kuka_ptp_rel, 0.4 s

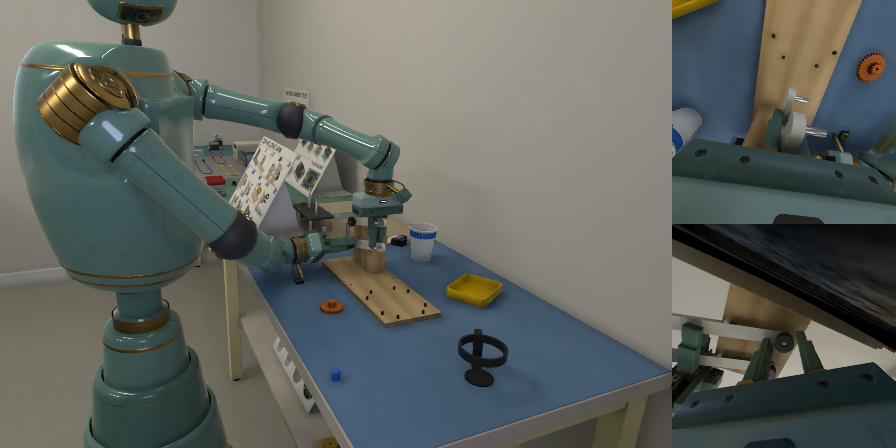R joints 47 -4 -104 65 -31 -79 -79, 494 135 67, 94 35 0, -27 74 -61, 34. L joints 83 5 -94 55 113 -96 10, 551 36 106, -1 0 -100, -94 -34 1, 8. Torso joints 413. Base. Camera 398 -1022 486, 5 95 -30, 100 -5 2

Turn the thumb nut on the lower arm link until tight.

R: PTP_REL {A1 5.71, A2 -2.30, A3 -9.80, A4 -0.49, A5 10.44, A6 -6.29, A7 -39.60}
L: PTP_REL {A1 -0.05, A2 -0.04, A3 0.00, A4 -0.07, A5 -0.04, A6 0.03, A7 -0.04}
L: GRIP(6.9)
